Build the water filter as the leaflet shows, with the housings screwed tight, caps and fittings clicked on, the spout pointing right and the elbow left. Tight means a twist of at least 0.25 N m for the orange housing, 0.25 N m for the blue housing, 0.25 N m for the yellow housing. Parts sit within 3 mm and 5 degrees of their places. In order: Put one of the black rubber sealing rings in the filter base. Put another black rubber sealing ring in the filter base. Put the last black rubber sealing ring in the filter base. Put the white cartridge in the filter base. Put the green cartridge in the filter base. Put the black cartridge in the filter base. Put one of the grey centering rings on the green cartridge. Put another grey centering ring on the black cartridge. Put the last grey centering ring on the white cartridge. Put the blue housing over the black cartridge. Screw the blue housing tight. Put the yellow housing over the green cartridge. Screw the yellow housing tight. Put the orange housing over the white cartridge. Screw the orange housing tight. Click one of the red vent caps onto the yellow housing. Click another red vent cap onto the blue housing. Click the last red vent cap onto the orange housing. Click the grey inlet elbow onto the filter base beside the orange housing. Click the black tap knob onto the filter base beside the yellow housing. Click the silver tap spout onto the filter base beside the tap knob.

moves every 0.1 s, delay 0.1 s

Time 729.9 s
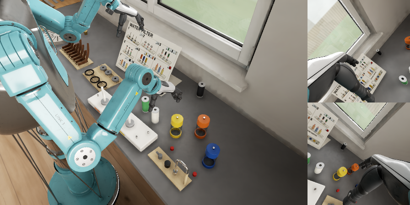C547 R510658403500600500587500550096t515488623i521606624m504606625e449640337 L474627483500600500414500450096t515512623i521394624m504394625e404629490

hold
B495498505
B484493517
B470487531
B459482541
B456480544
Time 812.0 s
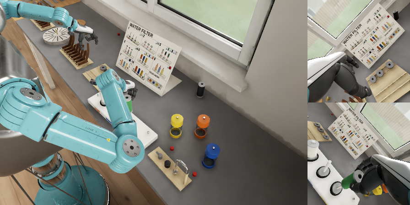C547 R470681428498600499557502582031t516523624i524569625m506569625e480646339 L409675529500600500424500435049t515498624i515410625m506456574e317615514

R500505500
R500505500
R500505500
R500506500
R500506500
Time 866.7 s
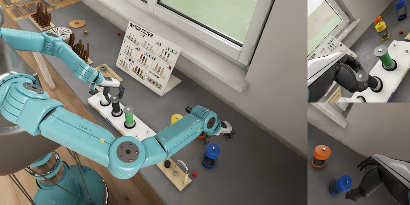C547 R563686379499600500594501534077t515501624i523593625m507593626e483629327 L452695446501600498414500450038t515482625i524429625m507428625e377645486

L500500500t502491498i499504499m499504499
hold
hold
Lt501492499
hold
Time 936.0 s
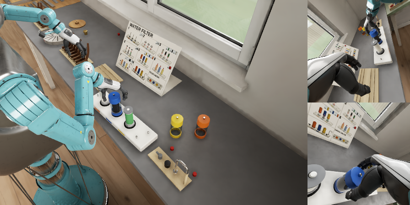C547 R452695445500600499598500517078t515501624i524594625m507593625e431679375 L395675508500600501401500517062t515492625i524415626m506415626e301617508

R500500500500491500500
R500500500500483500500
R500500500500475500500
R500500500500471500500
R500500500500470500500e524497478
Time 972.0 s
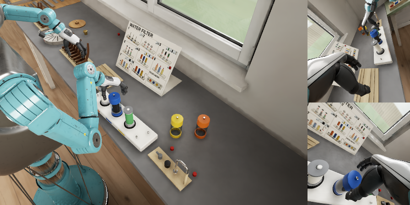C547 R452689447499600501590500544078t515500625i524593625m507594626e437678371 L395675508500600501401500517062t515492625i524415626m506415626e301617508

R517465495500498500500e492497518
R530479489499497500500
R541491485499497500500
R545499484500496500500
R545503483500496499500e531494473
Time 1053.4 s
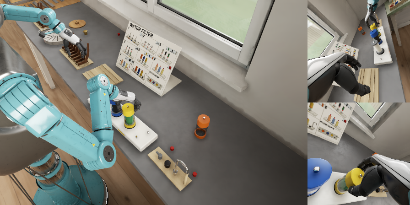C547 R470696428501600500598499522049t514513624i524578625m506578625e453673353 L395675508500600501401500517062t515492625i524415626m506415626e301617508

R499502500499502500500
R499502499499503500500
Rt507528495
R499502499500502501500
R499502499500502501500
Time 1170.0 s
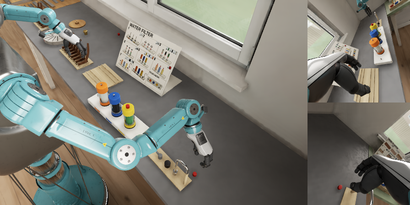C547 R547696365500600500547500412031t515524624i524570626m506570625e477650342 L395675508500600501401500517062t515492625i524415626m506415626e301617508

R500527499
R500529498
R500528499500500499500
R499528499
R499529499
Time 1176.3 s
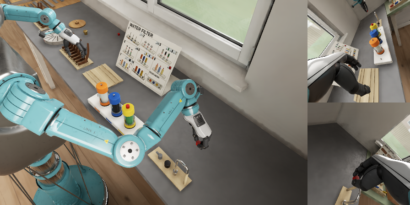C547 R543677373501600499554499416008t515534624i524555625m506559625e481642339 L395675508500600501401500517062t515492625i524415626m506415626e301617508

R474498527501481501500
R474500528501481501500
R475500527500481501500
R475500527500481501500
R475500527500481501500
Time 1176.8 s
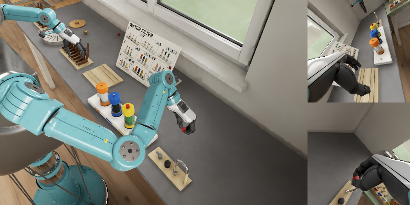C547 R530675385500600499577499436008t515534624i524555625m506559625e481640336 L395675508500600501401500517062t515492625i524415626m506415626e301617508

R475499528500481501500
R475499527500481501500e501501504
R475499527501481500500
R475499527501481500500
R474500527500481501500
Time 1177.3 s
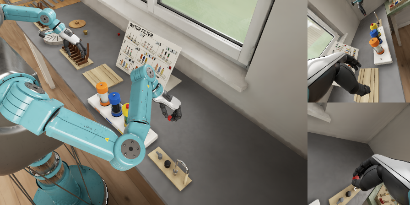C547 R516674401500600499595500470008t515534624i524555625m506559625e481642338 L395675508500600501401500517062t515492625i524415626m506415626e301617508

R474500527500481501500
R475500527500481501500
R475500527500481500500
R475499527501481500500
R475499527501481501500e501501512
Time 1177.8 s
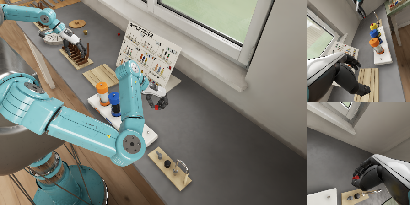C547 R502674415500600499600500504008t515534624i524555625m506559625e480644344 L395675508500600501401500517062t515492625i524415626m506415626e301617508

R475500526500481501500
R474500525500481500500
R472501523500481500500
R471501522501481501500
R471502520501481501500
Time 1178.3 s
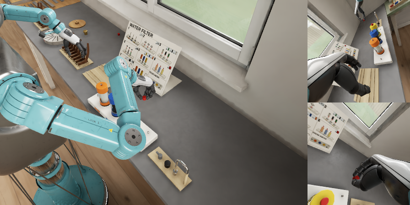C547 R488674429500600499592500539008t515534624i524555625m506559625e480646350 L395675508500600501401500517062t515492625i524415626m506415626e301617508

R470502519500481501500
R470503517500481500500
R468504515500481500500
R466505512501481500500e498503507
R465505511501481501500
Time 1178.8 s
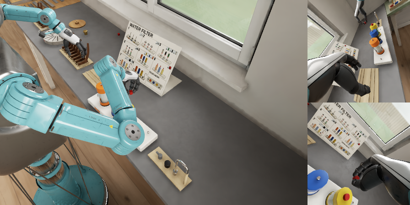C547 R474675438500600499576501565008t515534624i524555625m506559625e479649356 L395675508500600501401500517062t515492625i524415626m506415626e301617508

R466507511500483501500
R468513512500486501500
R473517512500489500500
R482516510t499511497i499496499
R490512507
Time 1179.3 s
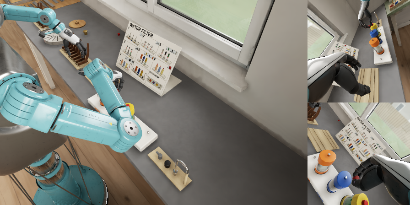C547 R456680444500600499553501585008t515534624i524555625m506559625e476652361 L395675508500600501401500517062t515492625i524415626m506415626e301617508

R496507503
hold
R500500500
hold
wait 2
R499501500
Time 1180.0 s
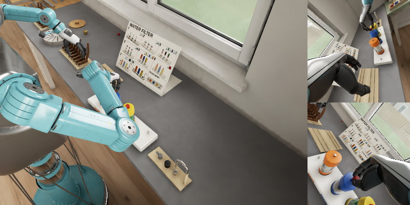C547 R452684446500600499550501586008t515534624i524554626m506560625e474654363 L395675508500600501401500517062t515492625i524415626m506415626e301617508

hold
R499502500
R499502501
R499502501
R499501501
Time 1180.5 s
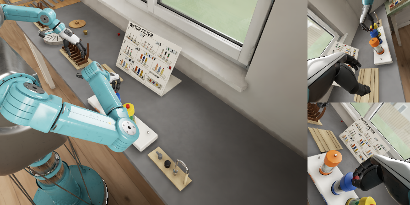C547 R452685446500600499550501586008t515534624i524554626m506560625e474655363 L395675508500600501401500517062t515492625i524415626m506415626e301617508

R499502500
R499502500
R500502500
R500502500
R500502500t501511496i499496498m499492496
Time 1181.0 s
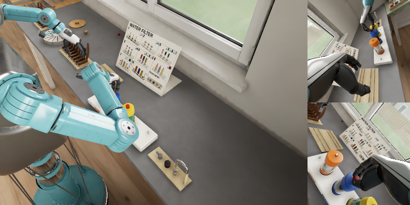C547 R451686447500600499550501586008t515534624i524554626m506560625e473655363 L395675508500600501401500517062t515492625i524415626m506415626e301617508

R500502500
R500502500
R500503500
R500503500
R500503500
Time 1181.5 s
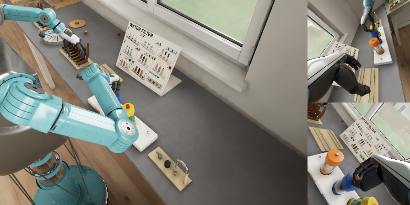C547 R451687447500600499550501586008t515534624i524554625m506559625e473656362 L395675508500600501401500517062t515492625i524415626m506415626e301617508

R500502500
R500502500
hold
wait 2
R500501500t501516495i498494498m500491496
R500503500t502523491i497490496m500487494
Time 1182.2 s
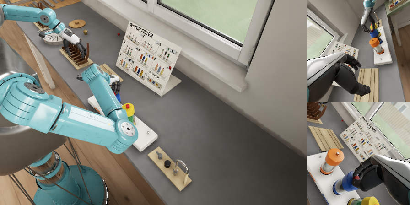C547 R451688447500600499550501586008t515534624i524554625m506559625e473656362 L395675508500600501401500517062t515492625i524415626m506415626e301617508

R500505500t502524491
R500506500
R500507499
R500506499
hold
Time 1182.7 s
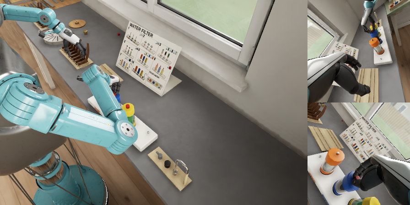C547 R451689447500600500550500586006t515535623i523553625m507559625e472656362 L395675508500600501401500517062t515492625i524415626m506415626e301617508

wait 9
R500504499t501521492i499493497m499488494
Rt500517494i499495498m499490495
R500503500t500515495i499496499m499491496
Rt499513496i499498499
R501502500t499511497m500492497
Ri500499500
R500501499t499510497m500493497
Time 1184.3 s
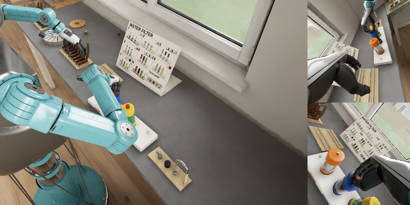C547 R451689447500600500550500586006t515534624i523553625m506559625e473656362 L395675508500600501401500517062t515492625i524415626m506415626e301617508

hold
R500502500t499510497
hold
Rt499509497
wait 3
R500501500
hold
hold
R500500499
hold
R500500500
R500499500
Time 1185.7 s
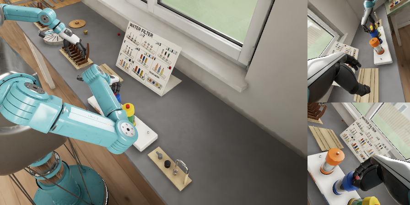C547 R451689447500600499550501586008t515534624i524554625m506559625e473656362 L395675508500600501401500517062t515492625i524415626m506415626e301617508

hold
hold
R500498500
hold
R500498500
Ri499498499
hold
R500498500
hold
hold
R500500500
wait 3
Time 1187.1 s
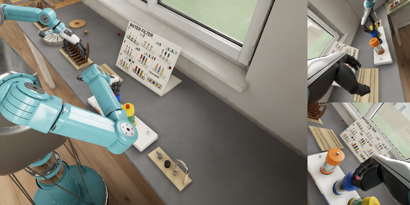C547 R451689447500600499550501586008t515534624i524554625m506559625e473656362 L395675508500600501401500517062t515492625i524415626m506415626e301617508

R500500500
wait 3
Rt500507498i500499500m500495498
Rt500502500m500498500
Rt500499500i500501500m500501500
Rt500499500i500502500m500501500
Rt500498500i500503500m500502500
Rt500498500i500503500m500502500
Rt500494500i500510500m500507500
Rt500491500i500514500m500510500
Rt500493500m500507500
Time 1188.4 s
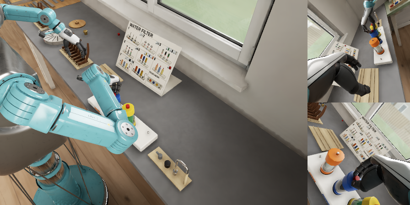C547 R451689447500600499550501586017t515530624i524559625m506564625e473656362 L395675508500600501401500517062t515492625i524415626m506415626e301617508

Ri500506500
hold
hold
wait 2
R500488500
R500474500
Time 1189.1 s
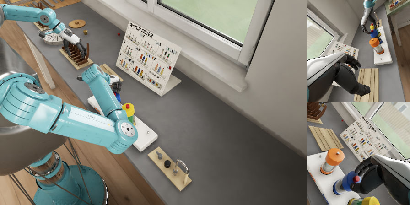C547 R451689447500600499550501586033t515523624i524571625m506571626e473656362 L395675508500600501401500517062t515492625i524415626m506415626e301617508

R501462499
R503458497
R510463488500501500500
R517472477500502500500
R524485468500503500500
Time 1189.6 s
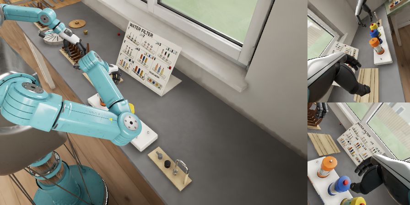C547 R453671445500600500551500586033t515523624i524571625m506571626e477651365 L395675508500600500401500517062t515492625i524415626m506415626e301617508

R527495464500504500500e511485455
R527500463500504500500
R527500464500504500500
R528500463499504500500
R529500463499504500500
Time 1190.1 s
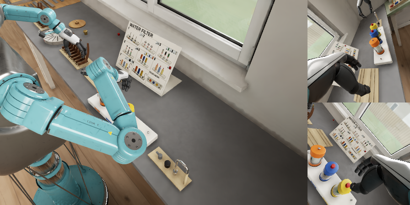C547 R466667426500600500556500583033t515523624i524571625m506571626e481643342 L395675508500600500401500517062t515492625i524415626m506415626e301617508

R528500463500503500500
R528501463500504500500
R528500463500504500500
R528500464500504500500
R527499464500504500500
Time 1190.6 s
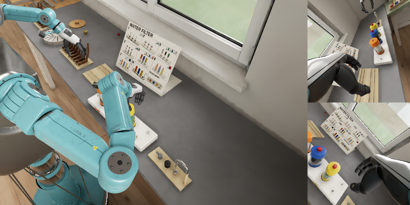C547 R480667409500600500561500579033t515523624i524571625m506571626e478624315 L395675508500600500401500517062t515492625i524415626m506415626e301617508

R527500463500504500500
R528500463500504500500
R528500463500504500500e479453486
R529500463500504500500
R528500464500504500500
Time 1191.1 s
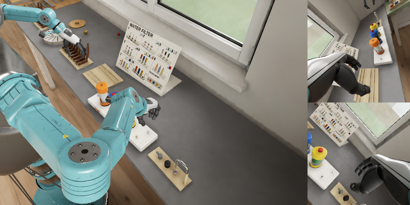C547 R496667387500600500567500574033t515523624i524571625m506571626e468594301 L395675508500600500401500517062t515492625i524415626m506415626e301617508

R525500467500503500500
R522500471500503500500
R517500478
R512500485499502500500
R506500492
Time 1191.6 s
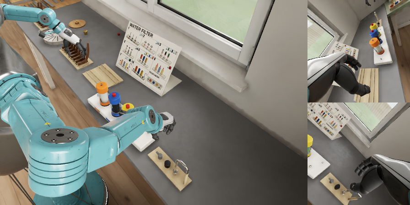C547 R508667372500600500571500570033t515523624i524571625m506571626e461582300 L395675508500600501401500517062t515492625i524415626m506415626e301617508

hold
hold
hold
B500502498
B499507494
B497514487
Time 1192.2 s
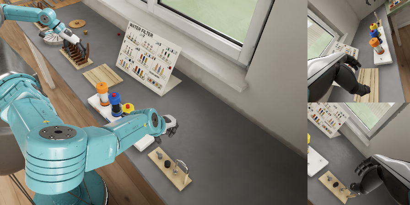C547 R510667369500600499572500569033t515523624i524571625m506571626e460581300 L395675508500600501401500517062t515492625i524415626m506415626e301617509

B495521480
B494528473
B493535467
B492542461
B492548456
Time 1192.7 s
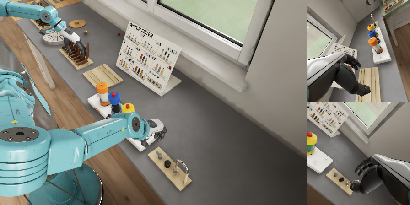C547 R497667364500600500578500563033t515523624i524571625m506571626e442581299 L395675512500600501403500525062t515492625i524415626m506415626e301617521

B491552451
B490557447
B490561443
B490564440
B489566437
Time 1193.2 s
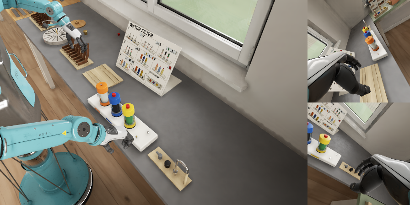C547 R466667358500600500588500547033t515523624i524571625m506571626e399581305 L394675523500600501410500544062t515492625i524415626m506415626e304617550

B489568436
B489569435
B489569435
B489568436
B489567437
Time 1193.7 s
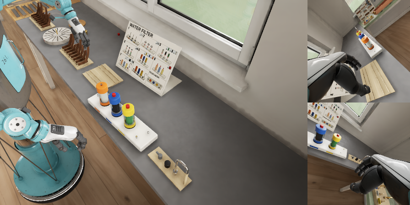C547 R426667359500600500597500523033t515523624i524571625m506571626e348581324 L397675536500600500424500565062t515492625i524415626m506415626e316617585

B490565439
B490562442
B490558446
B491553450
B492548455
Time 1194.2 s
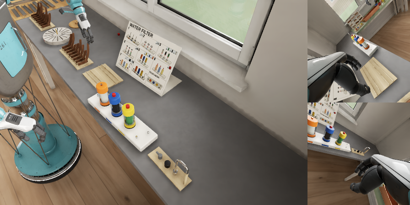C547 R390667368500600500600500501033t515523624i524571625m506571626e306581352 L402675548500600500440500580062t515492625i524415626m506415626e335617613

B492542460
B493536465
B494530471
B495523478
B497516485
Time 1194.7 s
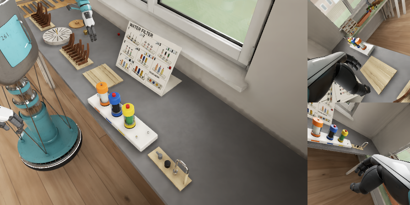C547 R368667379500600500599500486033t515523624i524571625m506571626e283581375 L407675554500600500453500588062t515492625i524415626m506415626e350617629

B498509492
hold
hold
hold
hold
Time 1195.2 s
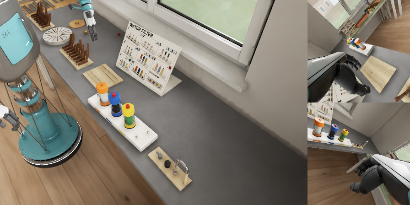C547 R364667381500600500599500483033t515523624i524571625m506571626e279581380 L408675555500600500456500590062t515492625i524415626m506415626e353617632

hold
hold
hold
L500499507500496500500t500499500i500502500m500503500
L500498515500491500500t500493500i500507500m500508500
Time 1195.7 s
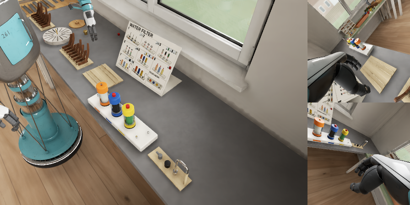C547 R364667381499600500599500483033t515523624i524571625m506571626e279581380 L408675555500600500455500589062t515492625i524415626m506415626e353617632

L499497522500487500500t500489500i500511500m500512500
L499497526500484500500t500489500i500512500m500512500
L500497528500483500500t500490500i500505500m500506500
L500497528500483500500t500497500i500505500m500504500
L500497528500483500500t500496500
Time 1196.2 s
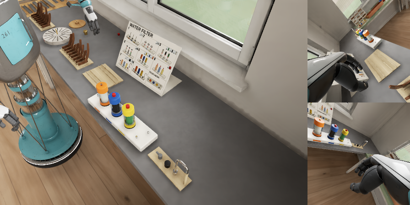C547 R364667381500600500599500483033t515523624i524571625m506571626e279581380 L408673567501600500436500577037t515480625i524427626m506428626e344613637

L500497528500482500500t500498499i500504499m500503499
L500497528500483500500t500498500i500501500m500501500
L499498528500483500500t500499500
L500499528500483500500m500499500
L500499528500483500500
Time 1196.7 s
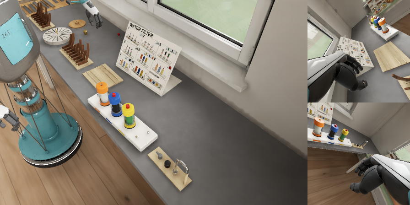C547 R364667381500600500599500483033t515523624i524571625m506571626e279581380 L408672583501600500413500550031t515477625i524430626m506430626e333609641

L500500528500483500500
L501502529500483500500
L501504529500483500500
L502505529500482501500
L502506529501482500500
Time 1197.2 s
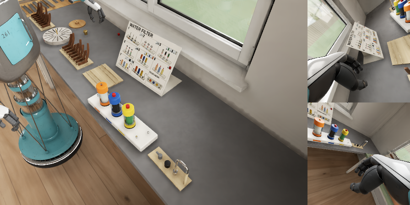C547 R364667381500600500599500483033t515523624i524571625m506571626e279581380 L408673598500600500402500520032t515477625i524430626m506430625e326606642

L503508529501483500500
L503510529500483500500
L503512530500483500500
L503512530500483500500
L504512530500483500500
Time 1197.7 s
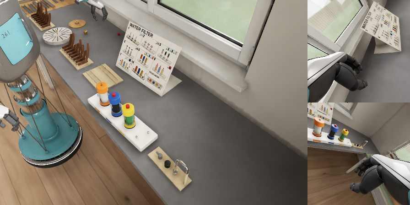C547 R364667381500600500599500483033t515523624i524571625m506571626e279581380 L409678614500600500401500488031t515477625i524430626m506430625e323605642

L503512529501483500500
L503513529501483500500
L504515530500483500500
L506518531500483500500
L508523532501484500500
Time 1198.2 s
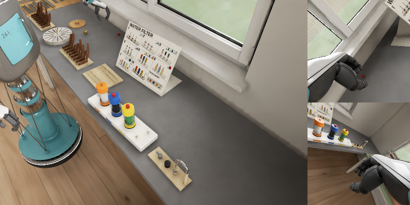C547 R364667381500600500599500483033t515523624i524571625m506571626e279581380 L411685630500600499409500458031t515477625i524430626m506430625e325606642

L510529532501485500500
L514534529500488499500
L516537526500492499500
L518538523501495500500
L518539520501497500500e530521487
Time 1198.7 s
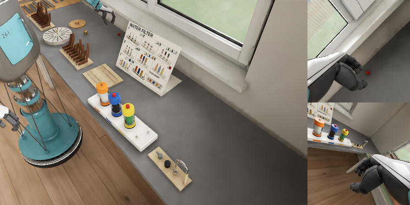C547 R364667381499600500599500483033t515523624i524571625m506571626e279581380 L418702645500600499420500439031t515476625i524430626m506430625e335613640

L517535517501497500500
L516529514
L512523510500498499500
L509516508
L505508504
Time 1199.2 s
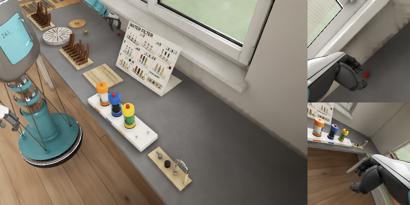C547 R364667381499600500599500483033t515523624i524571625m506571626e279581380 L425717653500600500423500436031t515476625i524430626m506430625e349624633

L501503501
hold
hold
hold
L502502501
L504504503
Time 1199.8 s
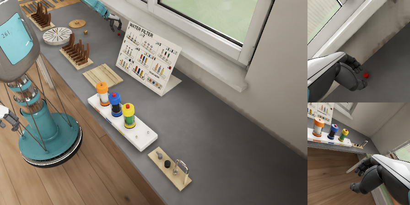C547 R364667381499600500599500483033t515523624i524571625m506571626e279581380 L426719654500600500423500436031t515476625i524430626m506430625e350626631

L505507504
L505508505500500501500
L505509505
L505509504
L504510503
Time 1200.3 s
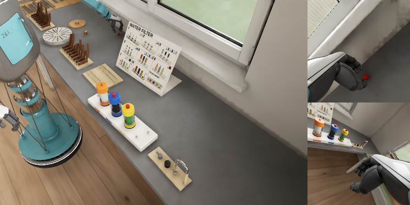C547 R364667381499600500599500483033t515523624i524571625m506571626e279581380 L428722656499600500424499436031t515476625i524430626m506430625e354629628

L502511502
L501511501
L501509501
L500506500
L500505500
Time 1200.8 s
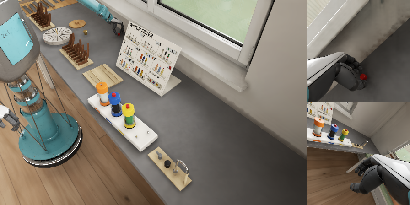C547 R364667381499600500599500483033t515523624i524571625m506571626e279581380 L430728657499600500424499436031t515476625i524430626m506430625e357634624

hold
L500501500
hold
hold
Lt500496500i500504500m500503500
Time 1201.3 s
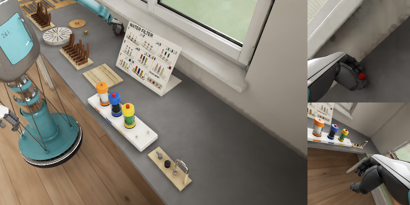C547 R364667381499600500599500483033t515523624i524571625m506571626e279581380 L430729657499600500424500436031t515476625i524430626m506430625e357636623

Lt500494500i500506500m500505500
Li500506500m500505500
Lt500495500i500507500m500505500
Lt500495500i500506500m500505500
Lt500495500i500507500m500505500
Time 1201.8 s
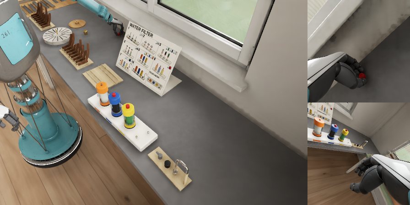C547 R364667381499600500599500483033t515523624i524571625m506571626e279581380 L429729657499600500424500436019t515471625i524437626m506435625e357636623

Lt500495500i500507500m500505500
Lt500500499m500506500
Lt500495498i499503498m500502498
Lt501489496i498504497m500503497
Lt502483495i498504497m500504497
